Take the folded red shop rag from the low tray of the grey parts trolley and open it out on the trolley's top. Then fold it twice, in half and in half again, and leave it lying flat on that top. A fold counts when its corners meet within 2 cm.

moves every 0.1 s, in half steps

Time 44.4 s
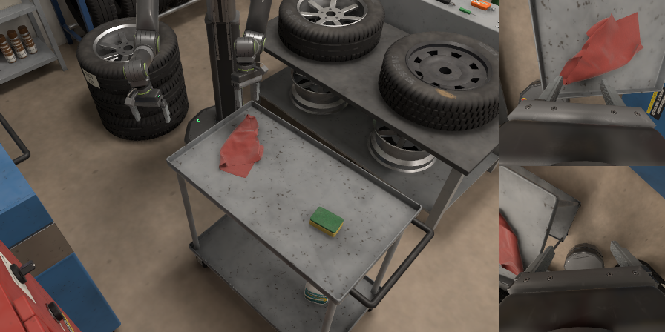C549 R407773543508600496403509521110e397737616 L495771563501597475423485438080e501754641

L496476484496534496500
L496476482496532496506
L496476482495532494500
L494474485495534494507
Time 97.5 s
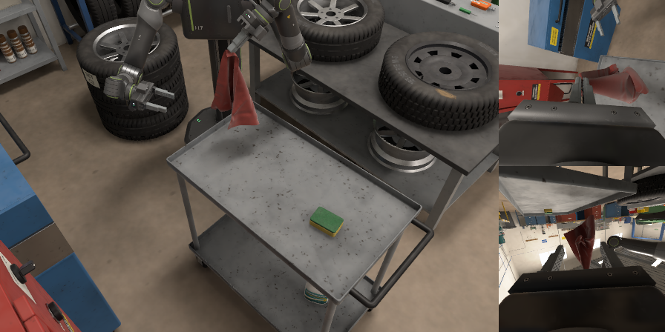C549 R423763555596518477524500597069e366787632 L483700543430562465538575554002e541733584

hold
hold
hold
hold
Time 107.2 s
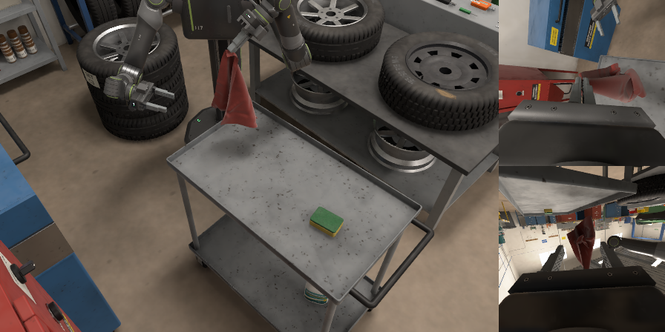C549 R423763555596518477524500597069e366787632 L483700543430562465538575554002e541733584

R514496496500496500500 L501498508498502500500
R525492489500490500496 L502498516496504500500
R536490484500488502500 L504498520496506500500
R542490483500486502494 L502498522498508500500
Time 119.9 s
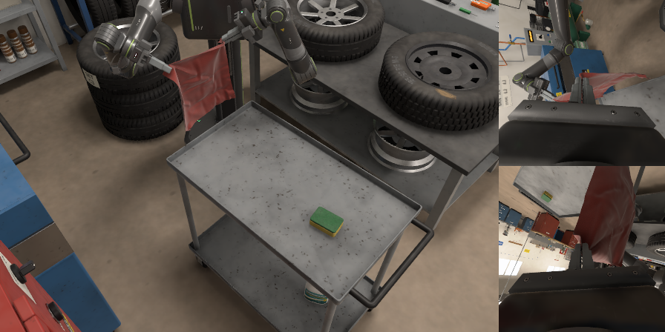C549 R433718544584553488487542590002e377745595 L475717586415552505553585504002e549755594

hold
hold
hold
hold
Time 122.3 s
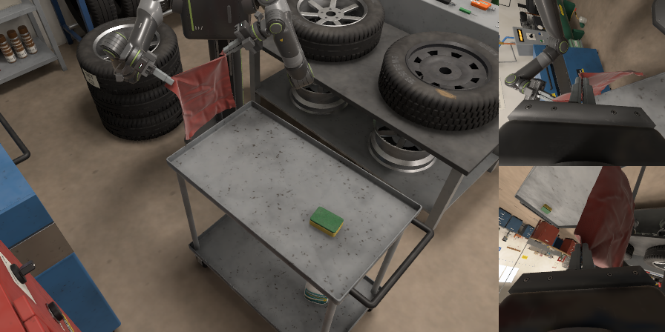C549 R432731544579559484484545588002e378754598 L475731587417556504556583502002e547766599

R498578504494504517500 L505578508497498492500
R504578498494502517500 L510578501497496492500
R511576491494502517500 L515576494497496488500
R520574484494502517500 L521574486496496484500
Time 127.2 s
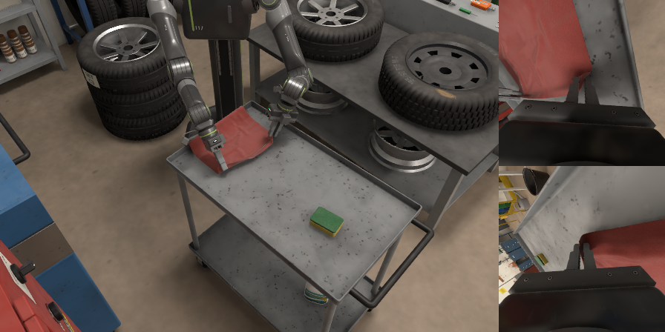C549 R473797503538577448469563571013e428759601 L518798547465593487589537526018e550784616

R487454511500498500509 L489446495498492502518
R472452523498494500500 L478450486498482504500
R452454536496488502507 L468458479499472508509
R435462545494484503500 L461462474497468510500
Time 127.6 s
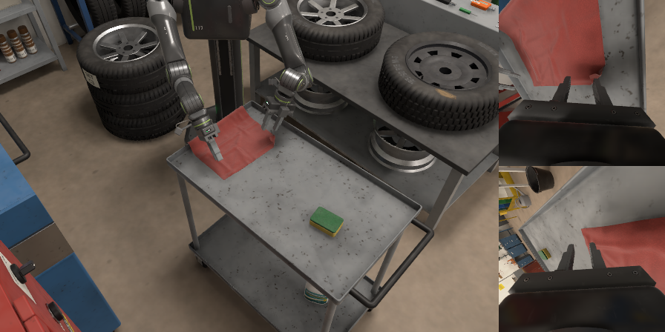C549 R467787508539576448466564569029e424765604 L513788544464591481583541537045e548780612

R427466552494482503507 L463466474497466508509
R424468555494480505500 L465466476497466508500
R424468555494480505506 L461466474497468508523
R424470555494480505500 L454466467497472508500
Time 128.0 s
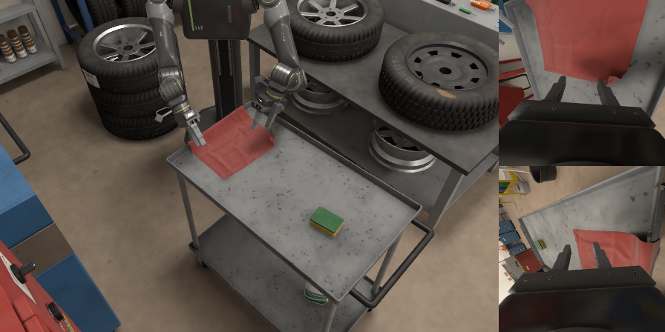C549 R453781518544575450456566561042e414776609 L506781539464589471570546554060e541779607

R423470553494480505507 L446470464497478506532
R423468553494480503500 L444476464498488504500
R423468553496480502507 L448482470498496500500
R427470552496482504500 L470490483
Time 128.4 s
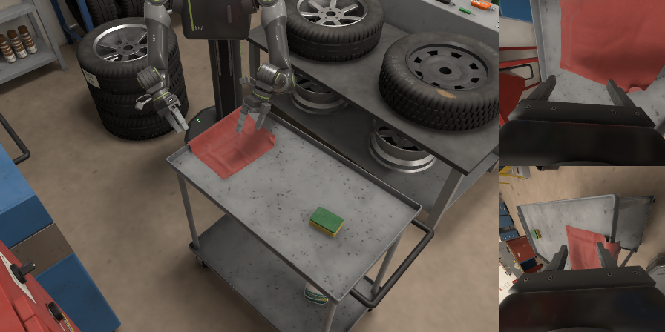C549 R434773531549574454444567549056e398780611 L493775529465587465560550562100e529776601

R431472550494482505504
R441474545494484503500
R454480535498488502500
R474488519500492502500
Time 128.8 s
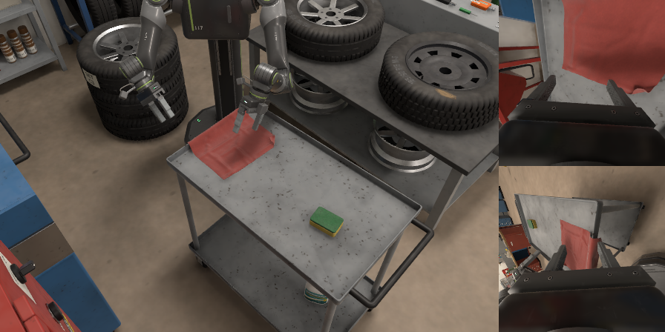C549 R421768540552574457437567540060e382779614 L492775529465587465561550562100e528775601

hold
hold
hold
hold
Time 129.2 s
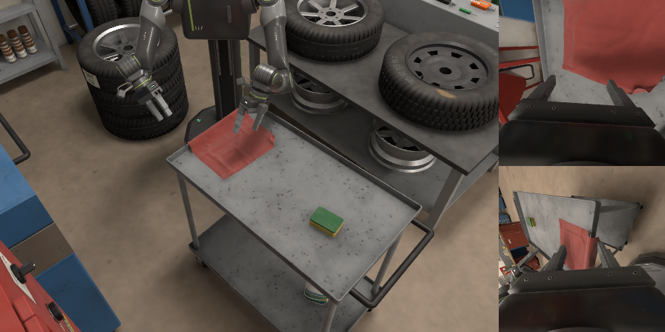C549 R420768541552574458437567539060e381779614 L492775529465587465561550562100e528775601

hold
hold
R502500500
hold
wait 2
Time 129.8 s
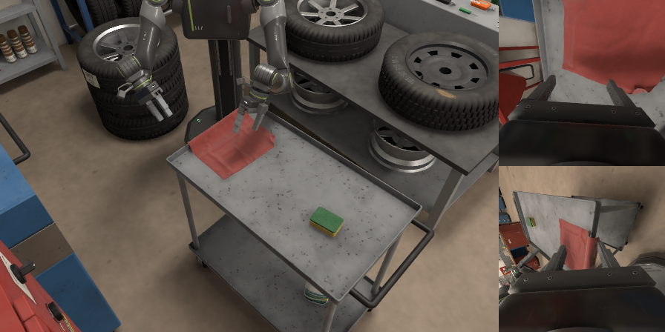C549 R420768540552574458437567539060e381779614 L492775529465587465561550562100e528775601

L502512502503500494500
L504528500506502485500
R500498502 L502540498508502481500
L504546496510502477500
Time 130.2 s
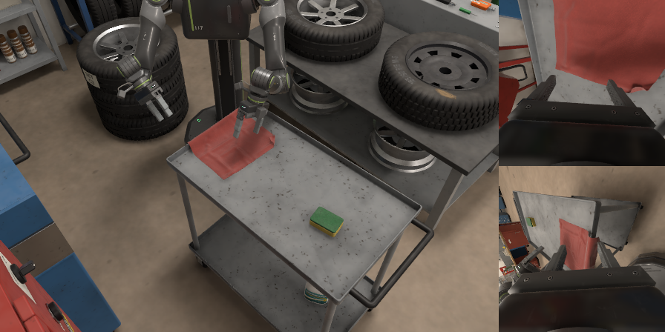C549 R420768540552574458437567539060e381779614 L493781528473591469565541563100e524776601

L504550496511502473500
L504552498513502472500
L504554500515502474500
L504550498520502478500
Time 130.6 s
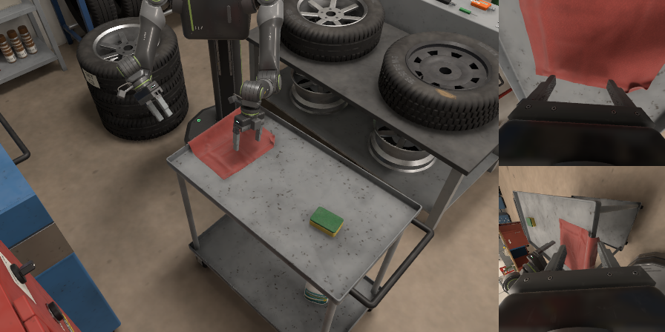C549 R420768540552574458437567539060e381779614 L494793527491597479573520565100e515775600

L504544500523502485500
L502538502523502493500
L502530502520500496500
L502518502516500496500
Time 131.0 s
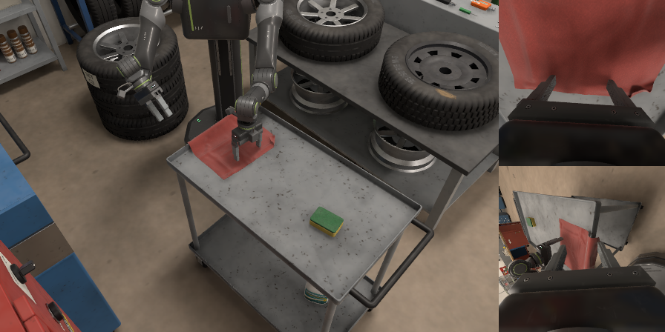C549 R420768540552574458437567539060e381779614 L494802526499600497575503566100e512769596

L500508504508500499500
hold
hold
hold
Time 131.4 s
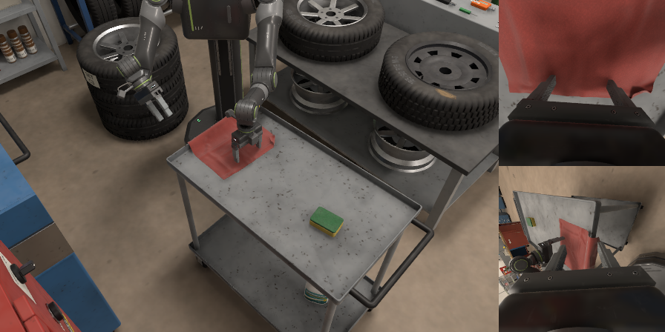C549 R420768540552574458437567539060e381779614 L494803527500600500575500566100e511768595

L500500502
L500508502
L500514502
L500510502
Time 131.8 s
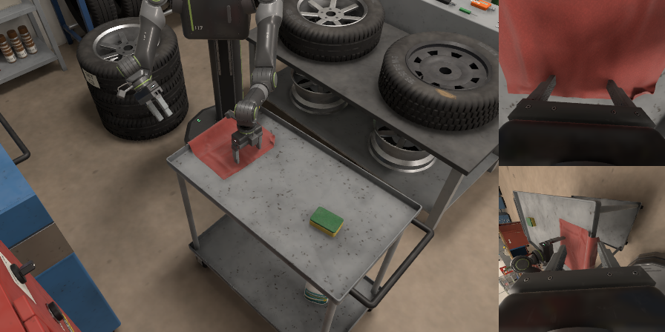C549 R420768541552574458437567539060e381779614 L494804526500600500575500566100e511768595

L502510502
L512508497
L525506489500498500500
L536506482500496500500
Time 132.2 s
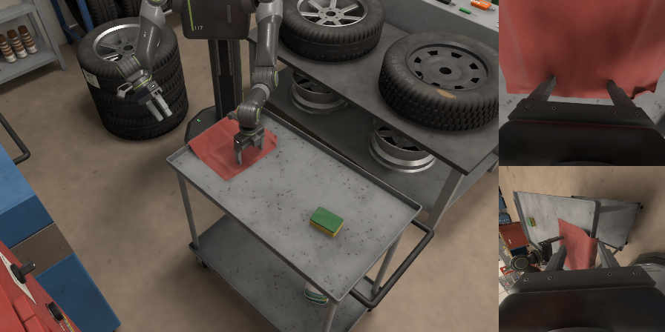C549 R420768541552574458437567539060e381779614 L497804524500600500574500567100e513767594

L542504477500496500500
L546504477500494500500
L548504477
L548504477500496500500
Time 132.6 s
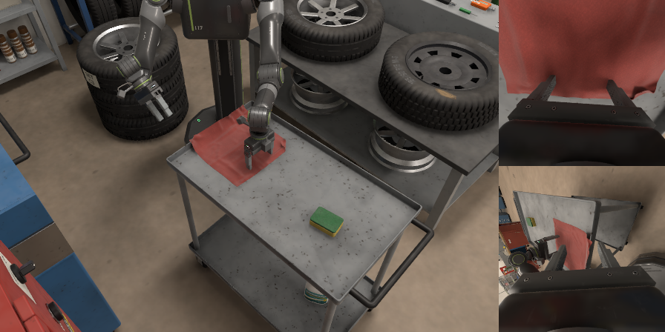C549 R420768540552574458437567539060e381779614 L505804519500600500572500569100e517761591

L546504477500494500500
L546504479
L542504481498496500500
L534504484
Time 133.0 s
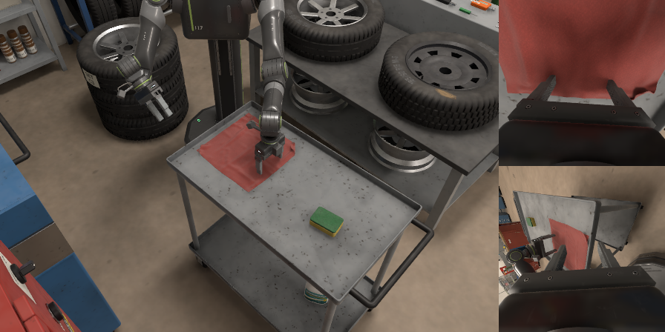C549 R420768541552574458437567539060e381779614 L515804513500600500570500572100e521752587

L527504489500498500500
L516504496500498500500
hold
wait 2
R500496502 L501502506
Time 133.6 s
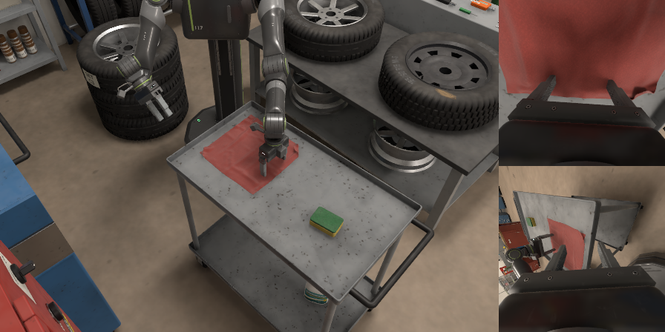C549 R420768541552574458437567539060e381779614 L518804511500600500569500572100e521747585

R500488502e502490500 L501494508e498488498
R502476502e502476500 L501480508e498474500
R502462502e502464500 L501462506e496458498
R500452504e502456496 L499448506e498452496
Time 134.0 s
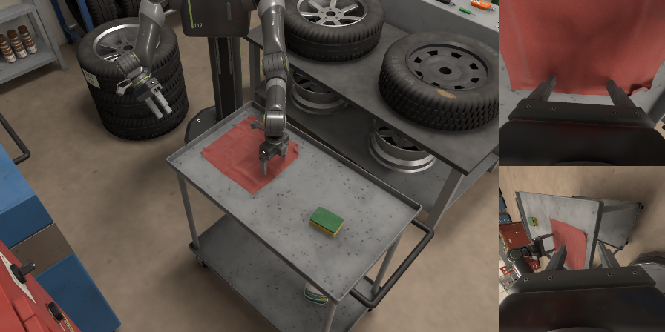C549 R420764540552574458437567539060e381774614 L518802511500600500569500572100e522743585

R498452504e500456496 L499448508e498452496
R500454502e502458496 L501454508e498452496
R500462502e502462498 L501462506e496452496
R500466502e502464502 L501464506e496454496
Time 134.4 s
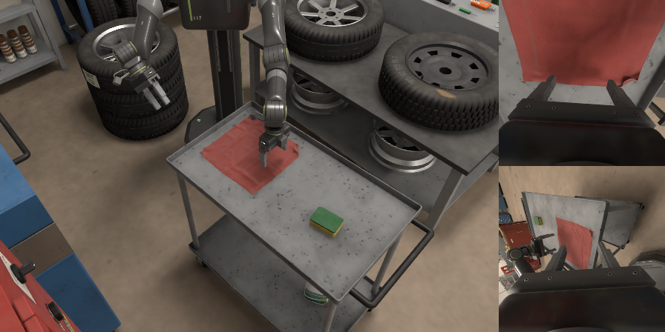C549 R420754540552574458437567539060e381765613 L518791511500600500569500572100e522735585

R500464502e502462502 L499462506e496452496
R500462502e502462500 L499460508e496450496
R500460502e502460500 L499458508e496450496
R500460502e502460500 L501458506e496448496
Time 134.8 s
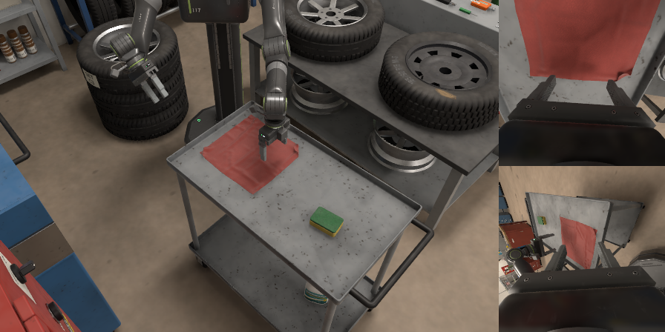C549 R420745540552574458437567539060e381756613 L518782511500600500569500572100e522726585

R500460502e502460500 L501458506e496450496
R500460502e502460500 L501460506e496450496
R500466504e502464502 L501466508e494450497
R500478504e503474506 L499478508e493456495
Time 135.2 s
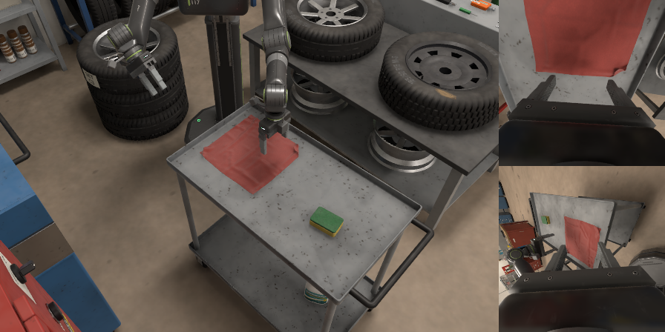C549 R420736540552574458437567539060e381748614 L518774511500600500569500572100e522717585

L499492508
hold
hold
hold
